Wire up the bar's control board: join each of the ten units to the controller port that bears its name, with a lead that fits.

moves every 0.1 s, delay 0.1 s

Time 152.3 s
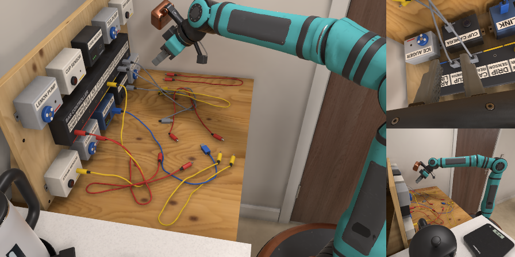C540 R470636501437573527459499409026

R532510503495520490500
R532510502494520490500
R532511502494519490500
R532511502493519491500
R532511502493519491500
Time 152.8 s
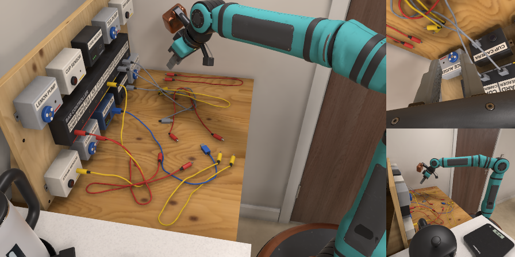C540 R482641503455582535437499422026

R532510502493520492500
R532510502492520492500
R531510501492519493500
R531510501491519493500
R531510500491519493500
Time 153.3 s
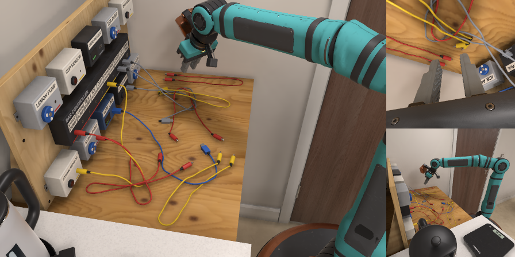C540 R494645503473589536419499441026

R531510500491519493500
R531510499490519494500
R531510499490519495500
R530510499490520496500
R530510499490520496500
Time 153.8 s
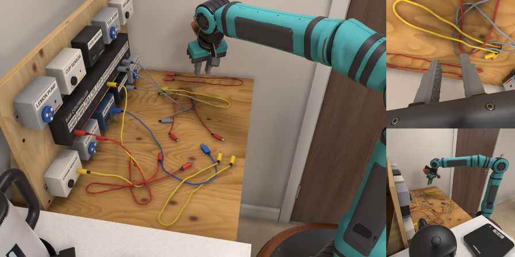C540 R505649503488595529407499463026

R530511498489519496500
R529512498489519497500
R529514498489519498500
R529516498489519498500
R528520497489519499500
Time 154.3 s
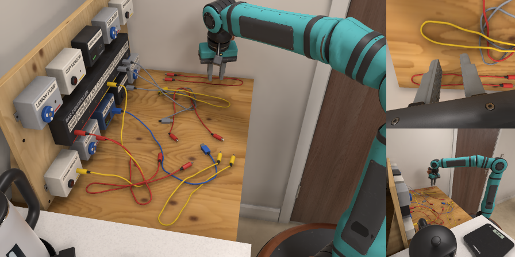C540 R516655503497599517401499488026

R528524497489519499500
R526528497490519500500
R524531497491517500500
R518532498493513500500
R513531498495509500500
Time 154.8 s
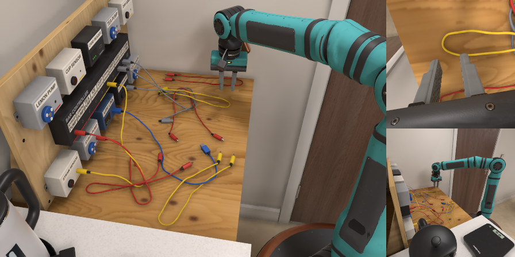C540 R525665502500600503401500513026

R507527498
R504522499
hold
hold
hold
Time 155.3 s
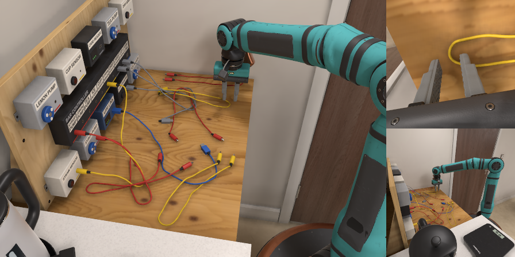C540 R528674502500600500402501519026

R501500499
hold
hold
R501500499
R501502499
R501505499
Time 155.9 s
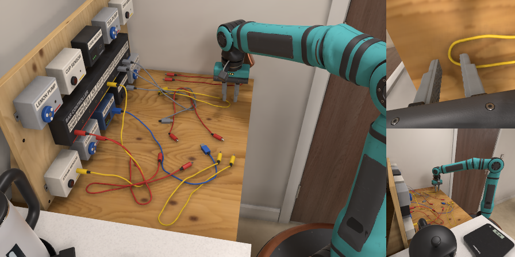C540 R528675502500600500402500519026

R501507499
R501508499
R501508499
R501506500
R501504500
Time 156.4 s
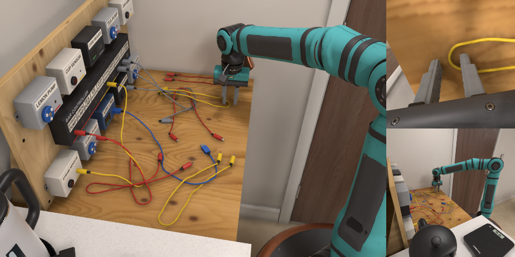C540 R528678502501600500402501519026

R501502500
hold
hold
R501499499500500500474
hold
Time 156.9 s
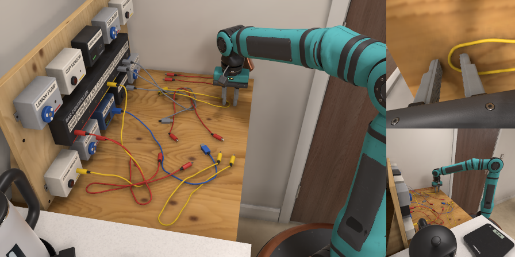C540 R528679502500600500402501519024

hold
hold
hold
hold
R504498499
R506498498
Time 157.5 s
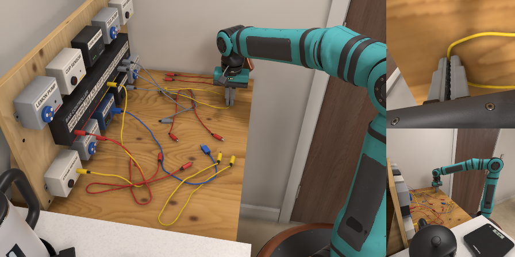C540 R528679502501600500402501519003

R510497498
R513496497
R516495496
R519494496
R521494495
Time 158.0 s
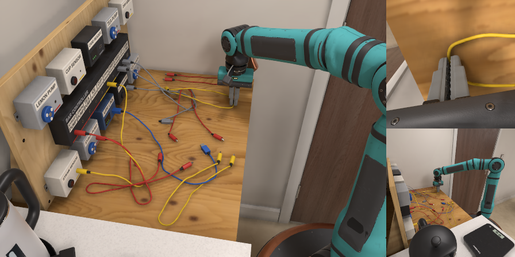C540 R531678501500600500402500519003

R522494495
R523495495
R523495495
R523495496
R523495496
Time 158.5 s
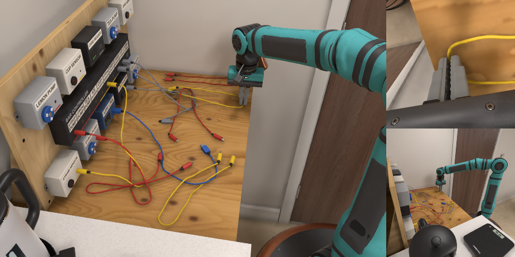C540 R540676499500600500402500519003

R522496495
R521497495
R519497495
R516497496
R513497497
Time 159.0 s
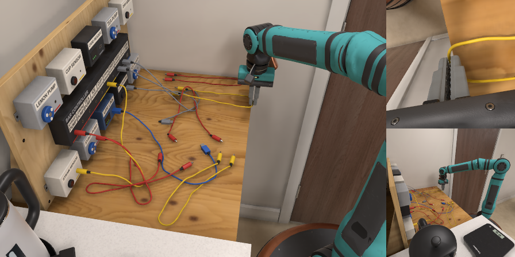C540 R547676498500600500402500519003

R510498498
R507498499
hold
hold
hold
